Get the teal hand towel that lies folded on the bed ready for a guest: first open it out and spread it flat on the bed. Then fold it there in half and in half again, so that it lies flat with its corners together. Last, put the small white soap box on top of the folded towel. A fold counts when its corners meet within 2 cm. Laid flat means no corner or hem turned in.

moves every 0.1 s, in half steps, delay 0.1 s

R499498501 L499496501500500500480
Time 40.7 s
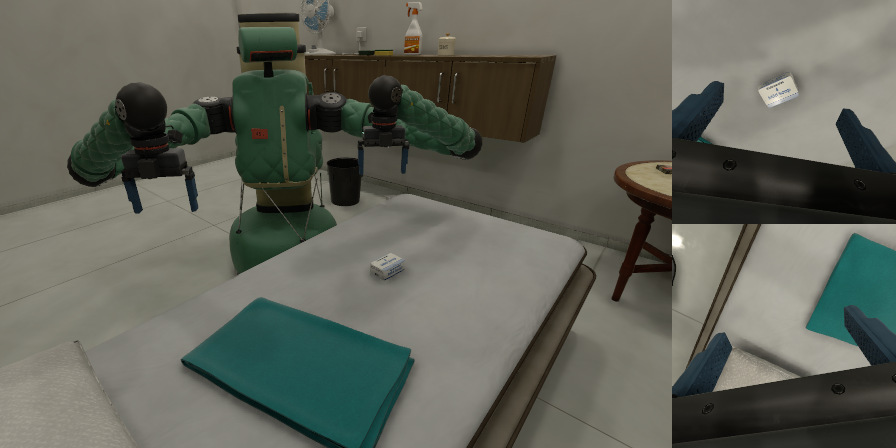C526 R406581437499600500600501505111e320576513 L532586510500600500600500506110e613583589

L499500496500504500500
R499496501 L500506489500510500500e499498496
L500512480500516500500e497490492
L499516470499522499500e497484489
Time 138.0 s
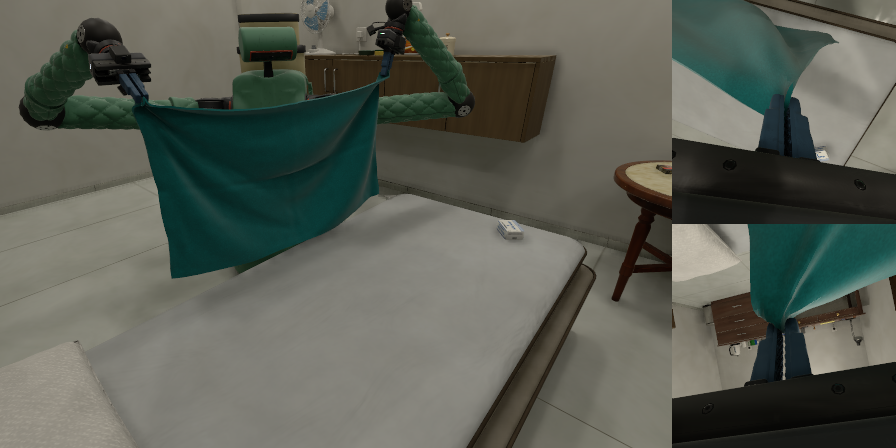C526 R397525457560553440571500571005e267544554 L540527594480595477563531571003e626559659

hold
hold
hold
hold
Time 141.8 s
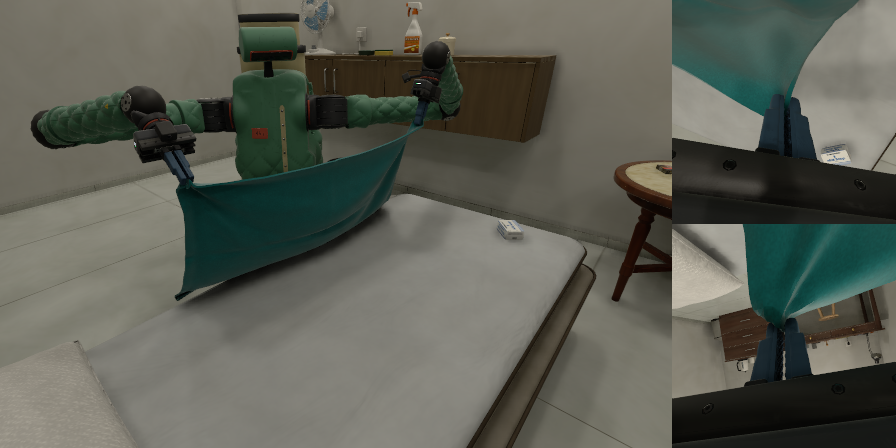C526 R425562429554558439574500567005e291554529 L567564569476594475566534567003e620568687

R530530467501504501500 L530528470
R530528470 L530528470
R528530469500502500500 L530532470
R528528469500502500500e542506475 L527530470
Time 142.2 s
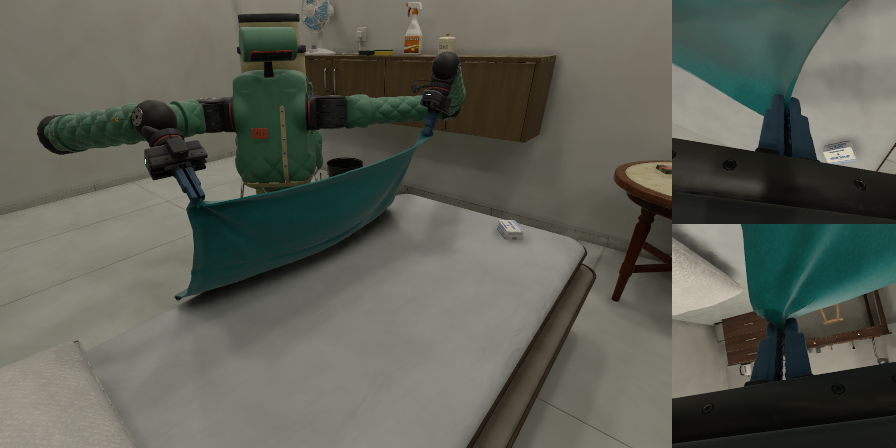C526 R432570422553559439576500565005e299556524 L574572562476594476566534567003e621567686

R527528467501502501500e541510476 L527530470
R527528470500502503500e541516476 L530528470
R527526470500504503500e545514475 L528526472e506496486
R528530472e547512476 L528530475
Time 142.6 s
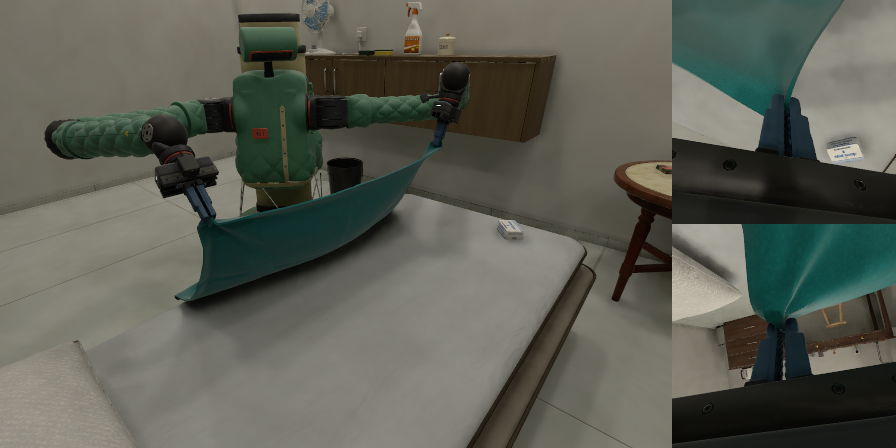C526 R438577415551560439576500565005e307558519 L581579555476594476566534567003e621565685

R530530470500502500500 L528532475
R528526472500502500500 L530528473
R527530473501502501500 L530528473
R525532475501504501500 L528530472
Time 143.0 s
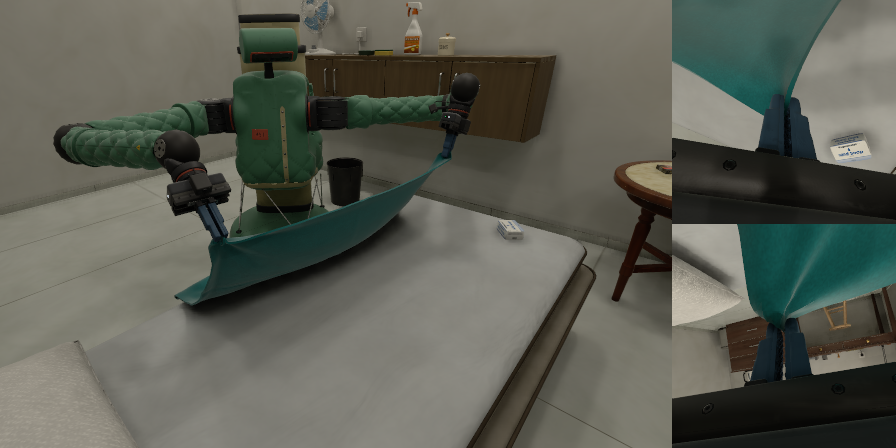C526 R445584408550561439577500563005e315561515 L587587548476594476566534567003e622567682

R530534476 L527534470
R530534473501504501500 L527536473
R528536469e552518482 L527534473
R525534472501502501500e552514482 L528532472
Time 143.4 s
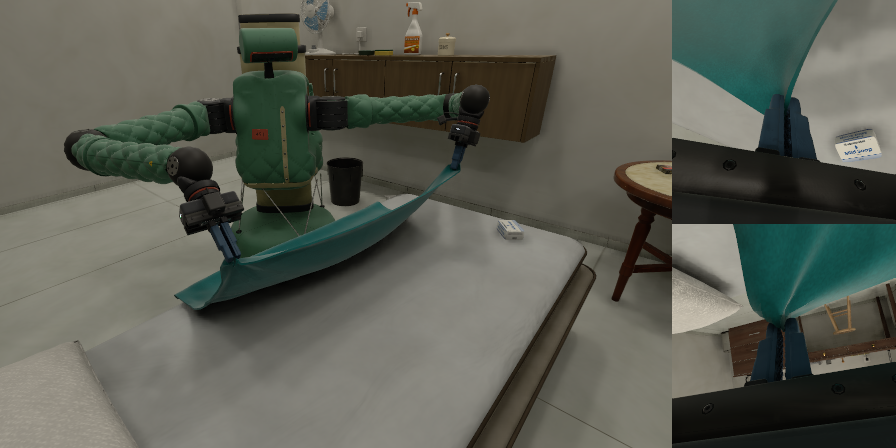C526 R452592402548563439579500562005e324565511 L594595542476594476566534567003e623565678

R524536473501502501500e548518486 L528532472
R525538475 L528534475
R525534475500504500500 L527534473
R524534476501504501500 L525534475
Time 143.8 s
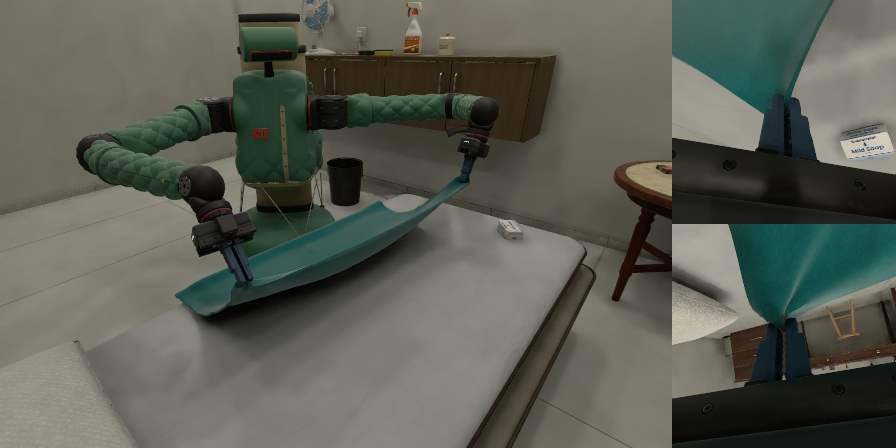C526 R458601395547564439579500561005e333568508 L600603536476594476566534567003e624564674

R524534476 L525536475
R525536477501502501500 L524534476
R525536477 L524532473
R524538476501502501500e557518492 L525532475
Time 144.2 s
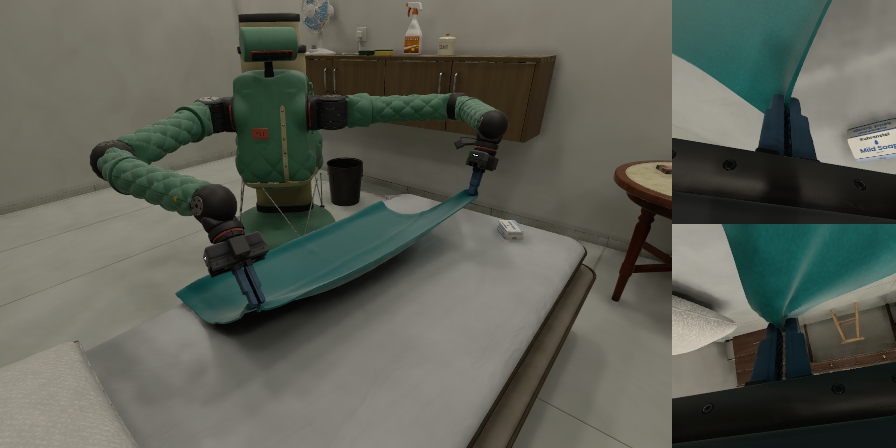C526 R464610390545566439580500560005e343572506 L606612530476594475566534567003e625563669

R523538475501504501500 L527534476
R524536476 L525536477
R525538477501502501500 L524536476
R524538476501502501500 L527538476
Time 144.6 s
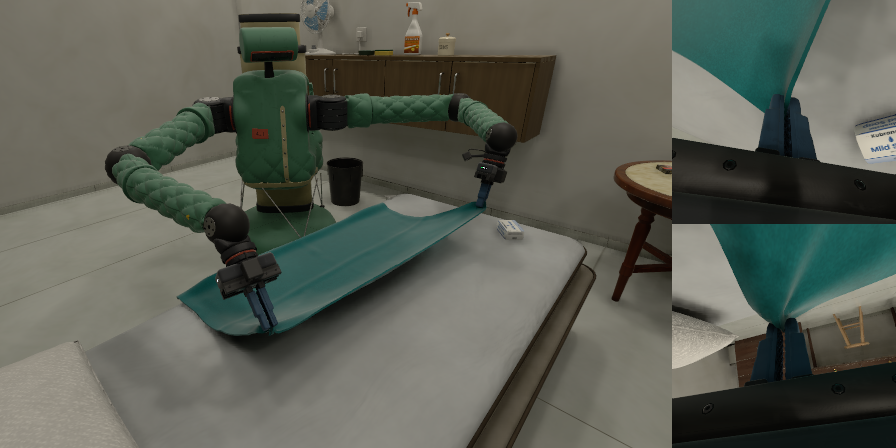C526 R469619384543567439581500558005e353575504 L612620524476594475566534567003e626564664

R524536476501504501500 L527536476
R523536475501504501500 L525536475
R521538473501504501500 L527538476
R523540475501504501500 L527538476
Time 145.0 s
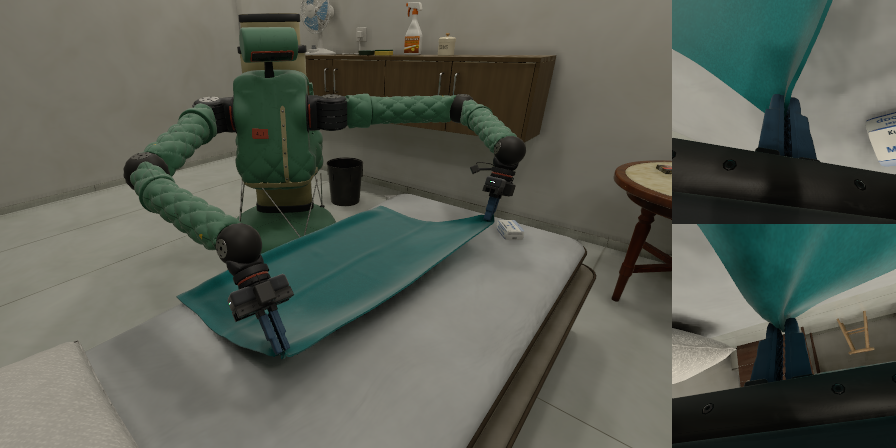C526 R474627379542568440582500557005e365580504 L617628519476594476566534567003e627564657

R524540476501504501500e588522506 L524536476
R523538480501504501500 L521534479
R518534484501504501500 L517532483
R516534487 L514532486
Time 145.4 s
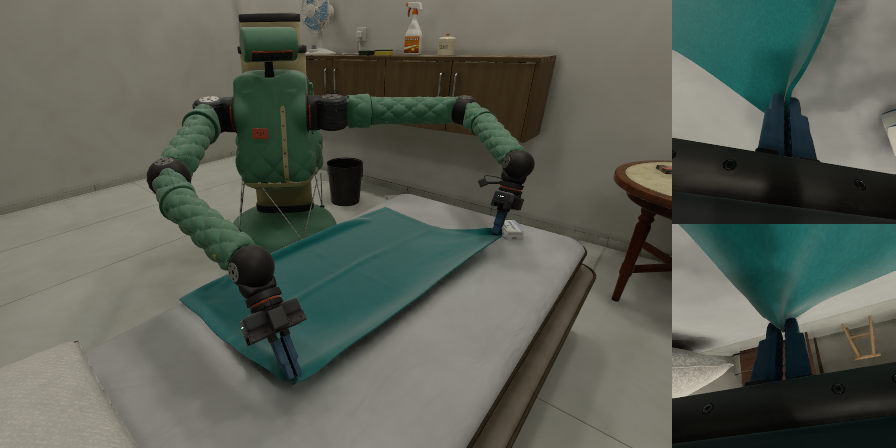C526 R480637373539570441583500555005e380584505 L623639513476594476566534567003e627564651

R511530489501502501500 L511530489
R508522492 L510526490
R506518494 L507520493
R501514499 L506514497
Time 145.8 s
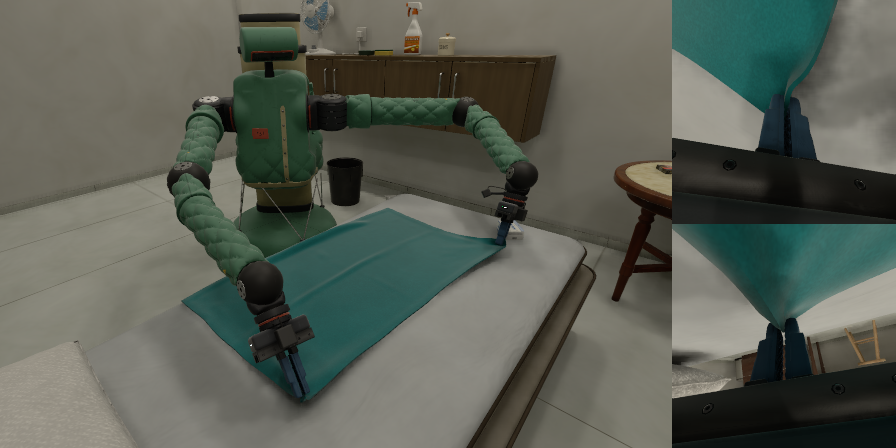C526 R483645370538571441584500554005e392588507 L626646510476594475566534567003e627565646

R499508501500500500500 L504508499
R499500501
hold
hold
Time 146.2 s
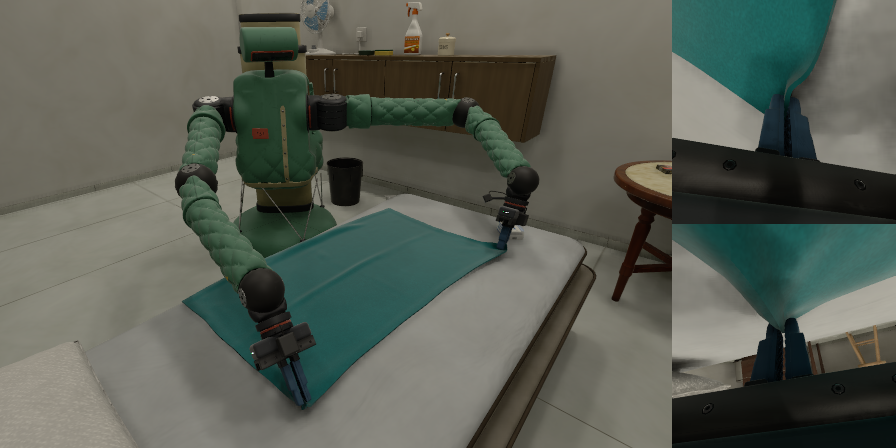C526 R484648369538572442584500555005e396589508 L627649509476594475566534567003e627566645

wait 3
L500496500
hold
hold
L500494500
hold
hold
R500496503 L501496501499500501500
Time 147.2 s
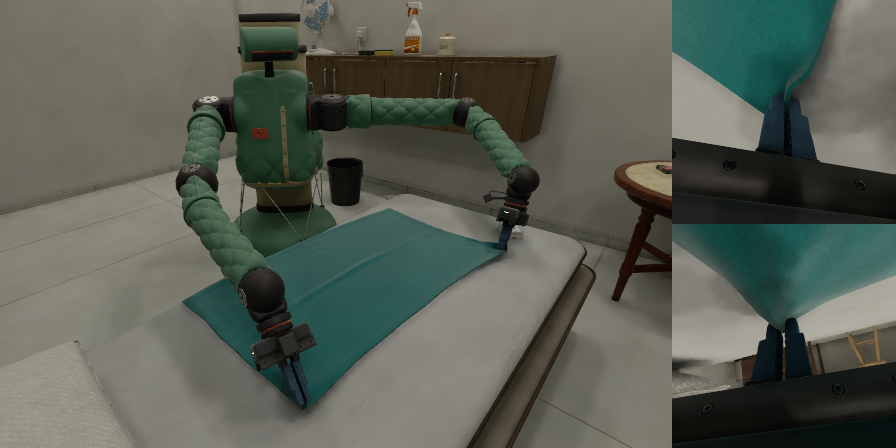C526 R484648369538572442584500555005e396589508 L627649509476594475566534567003e627566645

R503496500 L503498503
R507498499499502501500 L506500503499500501500
R508496497 L508500503
R510496496499502499500 L511500503497500503500
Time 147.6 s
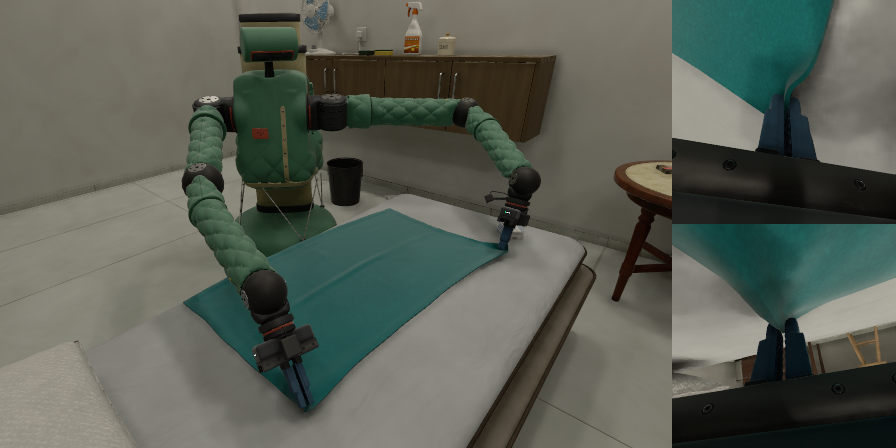C526 R485648368538572441584501555005e400589509 L628650510475594475566535567003e627566645

R504498499 L510500501
R501500504 L508500500
L506498500497498500500
R496494510
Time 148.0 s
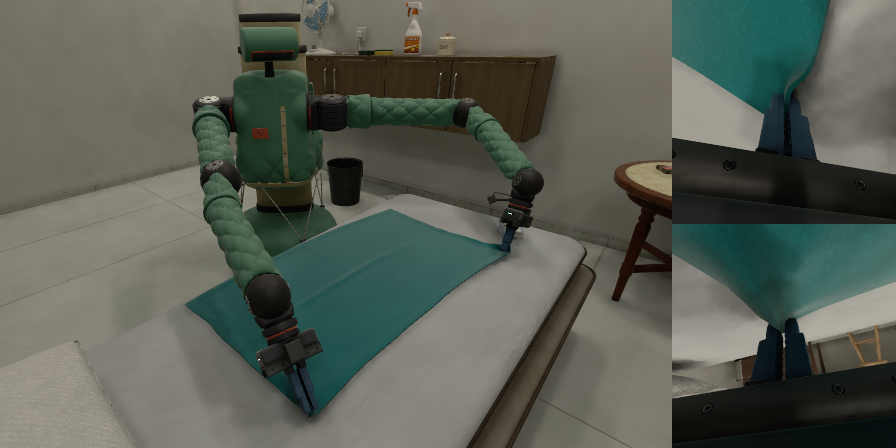C526 R487649366538571441584500554005e413588512 L630651509474593474565537566003e627566645

L500496503500500500500
hold
R494494511 L500496500
hold
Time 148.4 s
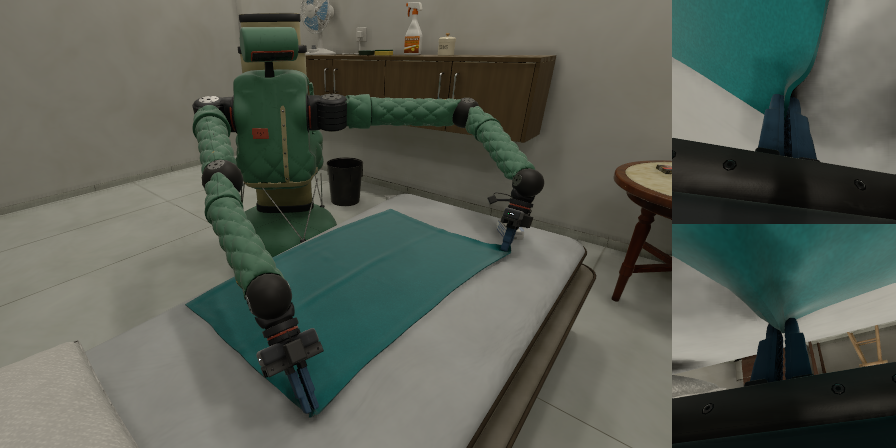C526 R487649366538571441584500554005e414588512 L630651510474593473565537566003e627566645

hold
R496494510500500500540 L501494501499500499540
R494494511500500500540 L501492501499500499540
R496494513500502500540 L501490501500500500540
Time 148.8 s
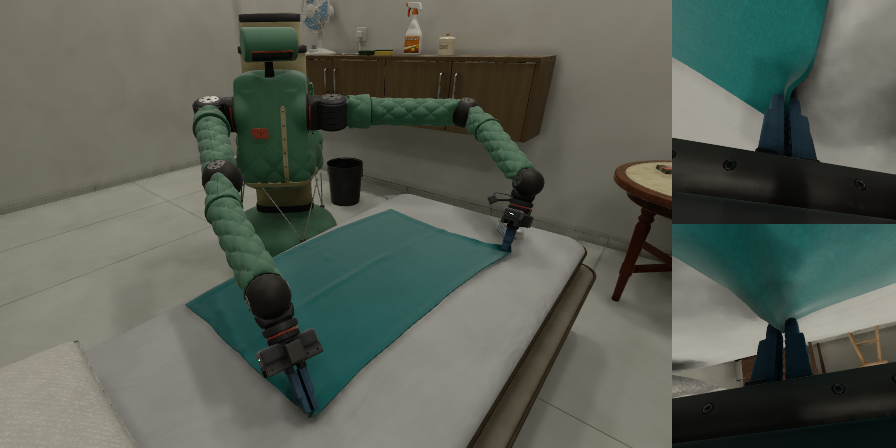C526 R487649366538571441584500554008e414588512 L630651510474593473565538566003e627566645

R492496508500502500529 L499488501500500500540
R500492511 L499492501500500500525
L499494501
hold
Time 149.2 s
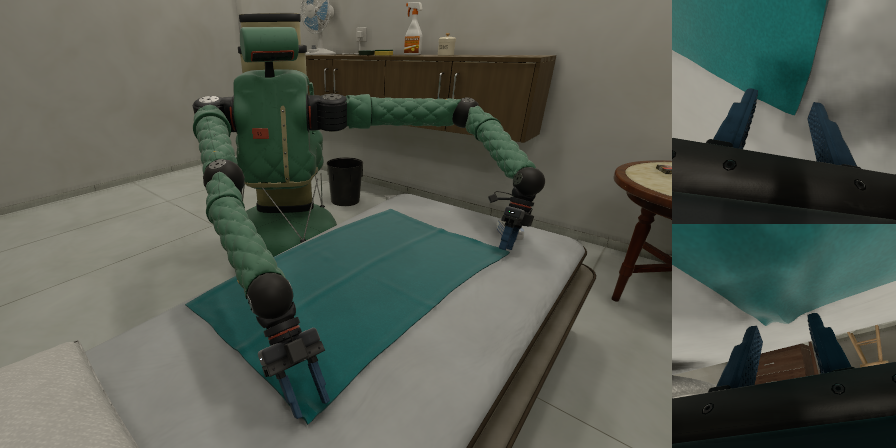C526 R487649366538572441584500554046e415588512 L631650510474593473565538566050e627566646

hold
hold
R496484513499500499500 L503488506501500496500
R494474514 L506478508506502492500
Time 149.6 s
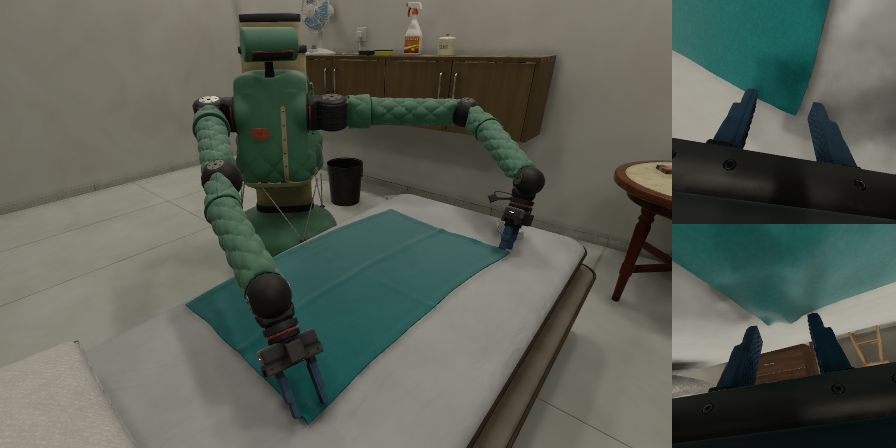C526 R487649366538571441584500554046e413588512 L631650510474593473565537566050e627566646

R489466511 L508468511511504486500
R493464510 L510466513514508483500
R493472510 L507472510510518487500
R494482508 L503478506504530490500
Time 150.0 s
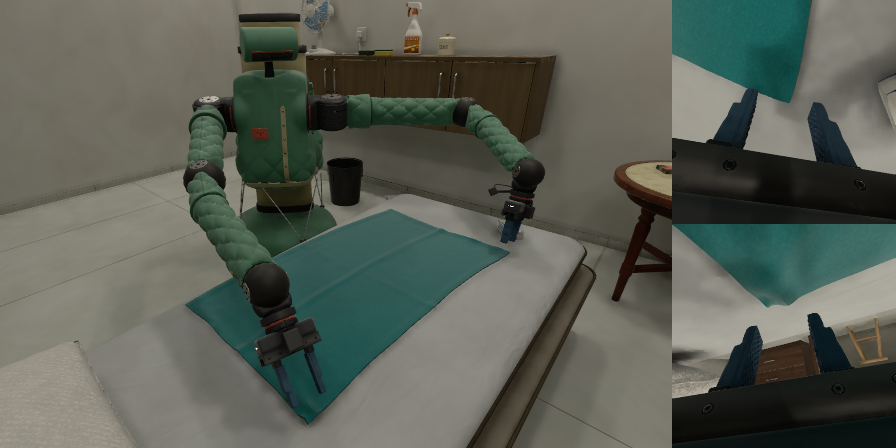C526 R486644367538571441584500554046e402587509 L632644512482596481570527566050e627565646

R494486506 L503484503501536493500
R496488507 L501484501501536493500
R496488507 L500484503500536492500
R494488506 L499486501500536492500
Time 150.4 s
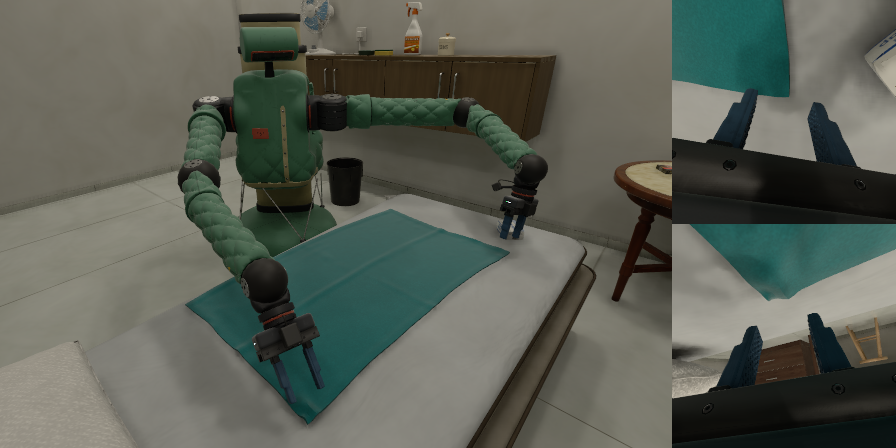C526 R485641368538571441584500554046e398586508 L633641512484598487587520544050e627565644

R494488506 L500488503501534493500
R494490506e516496501 L501486501501536493500
R497488506 L503486500501536493500
R496486504 L501488499500534494500
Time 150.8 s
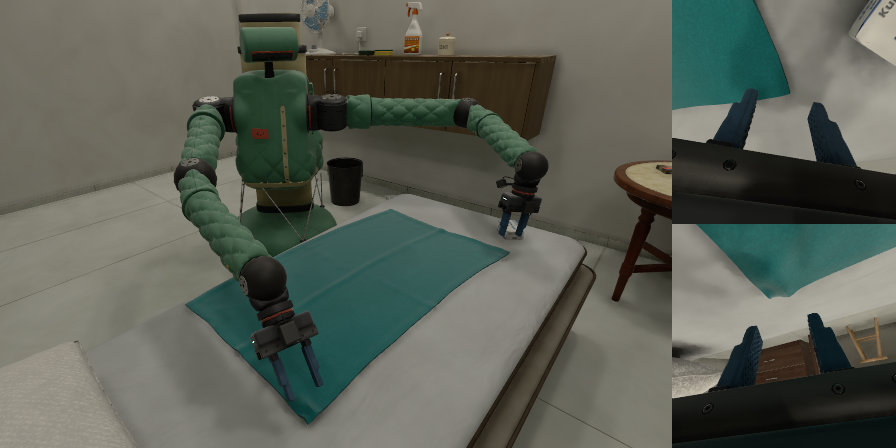C526 R485640368538571441584500554046e396585507 L634639513487599492597515519050e627565642

R497492506 L500490500500534494500
L500490500501534493500
R497492506 L500492497500536492500
R497492506 L500492497500536492500
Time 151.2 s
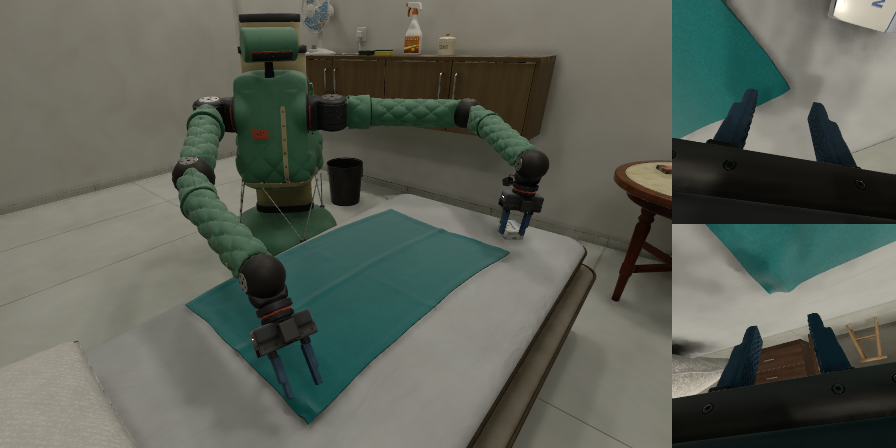C526 R485639368538571441584500554046e395584507 L634637512490599496599510492050e627565640

R499490504 L501492496501536493500e500498477
L500494494500536494500e500498475
R497492506 L501494493500534494500
L503494492501534493500
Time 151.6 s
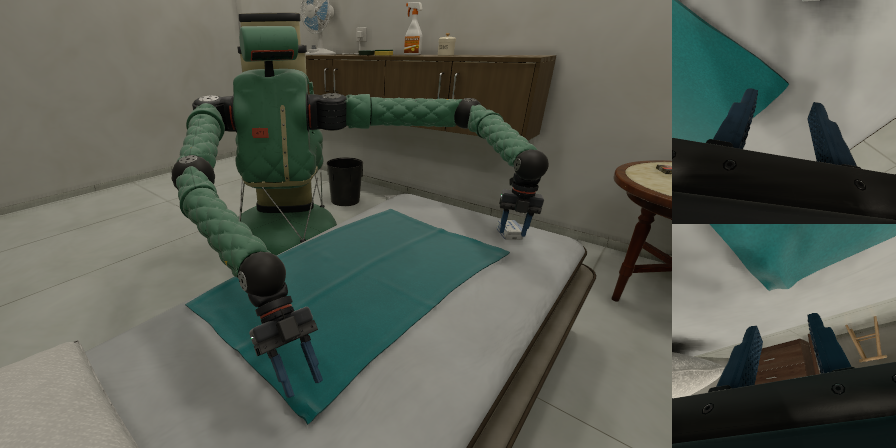C526 R485638368538571441584500554046e395583507 L635637511493600498595506468050e627565637

L500494492501532493500
R497494506 L500496492500528494500
L500496494500522494500
L500494494499516496500
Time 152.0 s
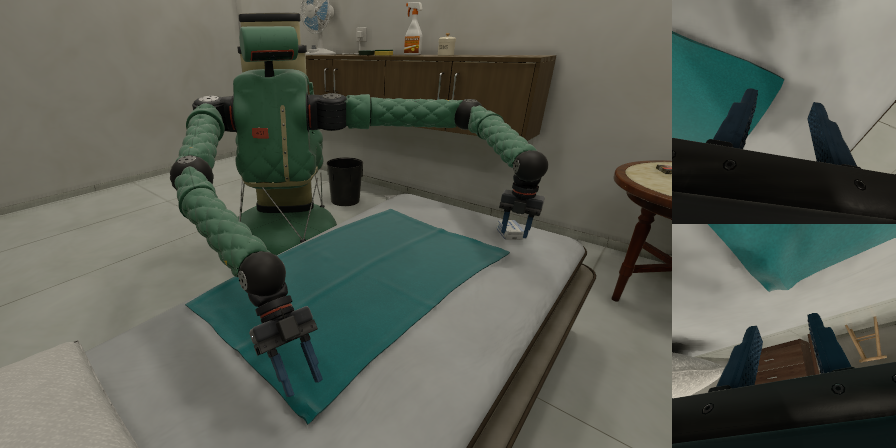C526 R485638369538571441584500554046e394583506 L635637509498600500583501445050e627565635

L500494497499508499500
R499494504
hold
hold
hold
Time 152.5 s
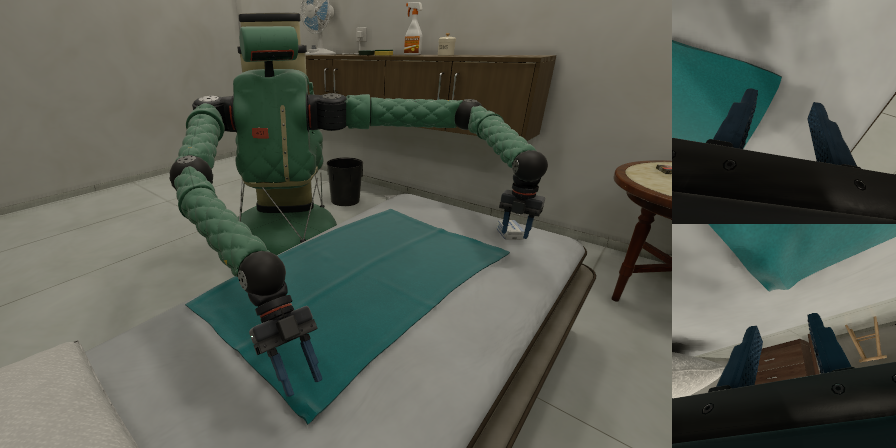C526 R485638369538571441584500554046e394583506 L635636508499600499580500440050e627565634

hold
hold
R497494506
hold
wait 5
